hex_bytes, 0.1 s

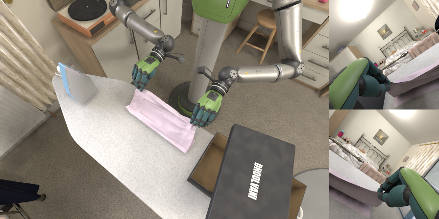R -116 611 426, -39 76 -51, -45 -65 -61, 0, tips 15 41 125, 23 51 126, 4 47 126, -12 47 122, -28 49 110. L 98 612 265, -39 75 -53, 44 66 61, 0, tips 15 -39 126, 21 -49 125, 4 -48 126, -13 -47 122, -27 -49 110. Camera 1588, -2 89 46, 100 2 0

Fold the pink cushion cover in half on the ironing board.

8048A580A8DB7F67F7FFF80080080080080080080080080080080080080080080080175E80872A802809FF4800800800800800800800800800800800800800800800
